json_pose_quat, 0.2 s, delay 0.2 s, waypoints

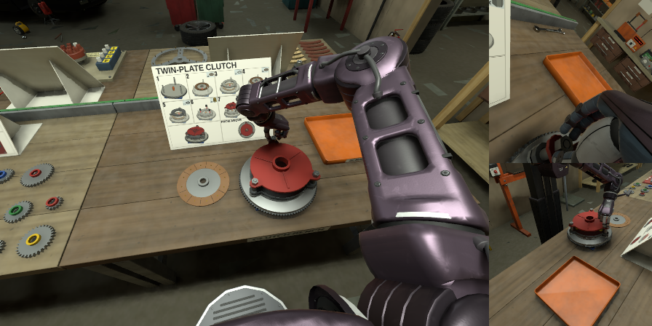R 565 -221 977, 0 0 -100, 20 -98 0, 20, tips 12 24 105, 20 56 106, 5 57 106, -9 34 55, -18 33 50. Base. Head -13 52. Camera 125 -19 1446, 60 -14 -79, -23 -97 0
{"arm": {"position": [0.565, -0.221, 0.977], "rotation": [0.000, -0.995, -0.102, 0.000], "gripper": 0.020, "thumb": [0.012, 0.024, 0.105], "index": [0.020, 0.056, 0.106], "middle": [0.005, 0.057, 0.106], "ring": [-0.009, 0.034, 0.055], "little": [-0.018, 0.033, 0.050]}, "base": [0.000, 0.000, 0.000], "head": [-0.231, 0.907]}

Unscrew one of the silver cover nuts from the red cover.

{"arm": {"position": [0.564, -0.222, 0.977], "rotation": [0.000, -0.995, -0.105, 0.003], "gripper": 0.000, "thumb": [0.013, 0.035, 0.102], "index": [0.019, 0.049, 0.104], "middle": [0.005, 0.051, 0.103], "ring": [-0.009, 0.034, 0.053], "little": [-0.018, 0.033, 0.048]}, "base": [0.000, 0.000, -0.001]}
